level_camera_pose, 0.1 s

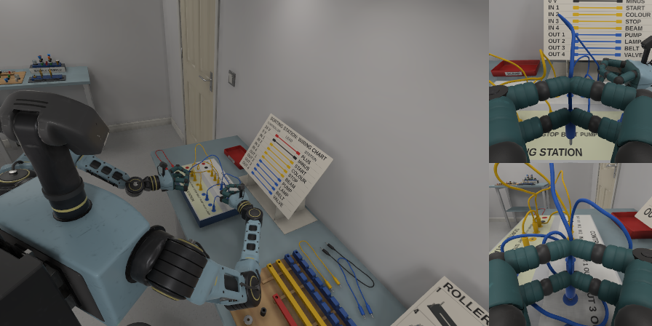R -5 753 862, -50 7 86, 87 0 50, 0, tips 19 -5 109, 19 6 109, -19 7 108, -19 -6 109. L -164 682 840, 86 7 50, 50 0 -87, 0, tips 19 5 109, 19 -6 109, -19 -7 108, -19 7 109. Base. Camera 862, 5 58 81, 100 -9 0
R499688466450507586587500550000t500500500i500500500m500500500r500500500 L459671460586507550550500413000t500500500i500500500m500500500r500500500 B500500500

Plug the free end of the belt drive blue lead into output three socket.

R499691465450507587587500550000t500514489i500482482m500483484r500517483 Lt500493494i500510492m500508493r500492493
